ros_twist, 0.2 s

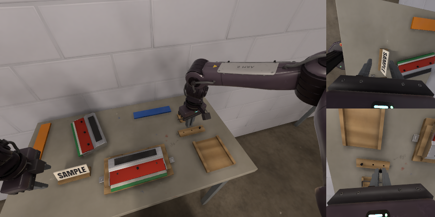R 540 -179 92, 0 1 -100, -36 93 0, 8. L 351 367 124, 16 3 -99, 97 17 16, 50. Base. Camera 135 -8 628, 69 -8 -72, -11 -99 0

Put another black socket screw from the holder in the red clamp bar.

right_twist: {linear: {x: -0.079, y: 0.148, z: 0.007}, angular: {x: -0.02, y: 0.01, z: 1.25}}
right_gripper: {position: 0.000}
left_twist: {linear: {x: 0.000, y: 0.000, z: 0.000}, angular: {x: 0.00, y: 0.00, z: 0.00}}
left_gripper: {position: 0.050}
cmd_vel: {linear: {x: 0.000, y: 0.000}, angular: {z: 0.00}}
